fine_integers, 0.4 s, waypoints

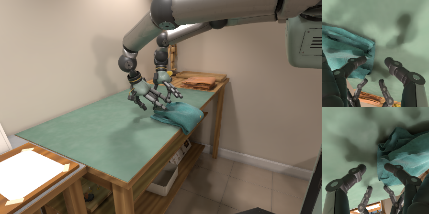R 630 -59 872, -19 34 -92, -98 0 20, 35, tips 0 -28 145, 23 102 129, 0 25 146, -23 103 129. L 630 61 871, -19 -34 -92, 98 0 -20, 35, tips 0 28 145, 23 -100 131, 0 -25 146, -23 -103 129. Base. Camera 157 782 1207, 46 -81 -36, -87 -49 -1
63025,-5919,87167,-20725,21497,5824,3511,0,-2752,14492,2303,10232,12919,0,2529,14619,-2303,10270,12887,62955,6139,87103,20724,21434,-5891,3514,0,2766,14491,2303,-10004,13149,0,-2518,14645,-2303,-10281,12888,0,0,0

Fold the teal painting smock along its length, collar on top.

62767,-5869,90696,-20502,20730,4376,3493,0,-2736,14486,2303,10223,12918,0,2570,14619,-2303,10186,12962,62882,6159,90774,20423,20806,-4361,3502,0,2759,14499,2303,-10348,12811,0,-2589,14718,-2303,-10297,12868,7,-2,1
